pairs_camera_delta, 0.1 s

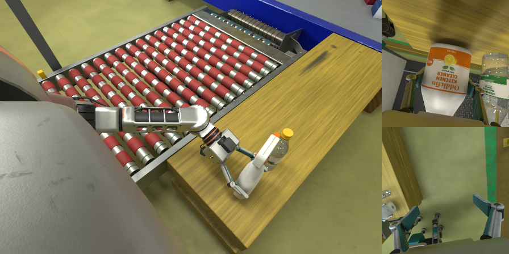R 636 240 209, 0 58 82, 67 61 -43, 144. L 198 171 656, 68 73 0, 66 -61 43, 101. Camera 723, 0 -58 -81

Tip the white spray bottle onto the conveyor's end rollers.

R: position x=+0 y=+1 z=+1 rotation rx=+0.0 ry=+0.0 rz=+0.1 grip=+1 | L: position x=-28 y=-25 z=-11 rotation rx=+1.0 ry=-0.8 rz=+0.6 grip=-11
